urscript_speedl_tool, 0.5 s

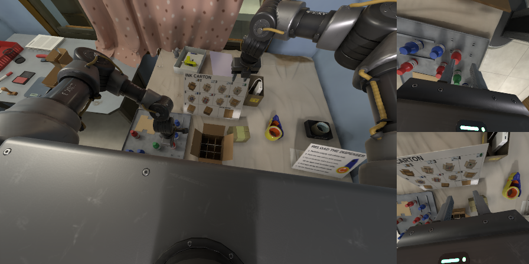R 202 484 511, 4 97 26, 100 -3 -3, 46. L -146 704 260, -1 100 0, -15 0 -99, 36. Base. Camera 874, 0 91 42, 100 0 0

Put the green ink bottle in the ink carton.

speedl(in_tool([0.000, 0.000, 0.000, 0.00, 0.00, 0.00]), a=5) # right
rq_move(148) # right
speedl(in_tool([-0.219, 0.007, 0.063, 0.01, 0.01, 0.01]), a=5) # left
rq_move(172) # left
set_base([0.000, 0.000, 0.000])
